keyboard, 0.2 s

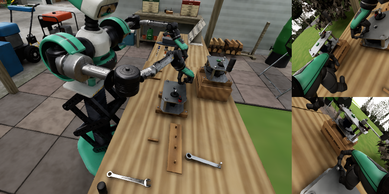R 256 486 754, 0 100 0, 97 0 25, 1, tips 7 35 107, 28 59 108, 6 44 76, -10 41 68, -21 40 61. L 258 424 979, 0 100 0, -76 0 65, 21, tips 17 -22 107, 17 -72 108, 6 -44 74, -10 -40 66, -22 -39 59. Base. Camera 1447, 3 62 78, 100 -5 0

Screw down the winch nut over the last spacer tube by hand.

R> x1 thumb 1 -1 -1 index -1 1 0 L> x1
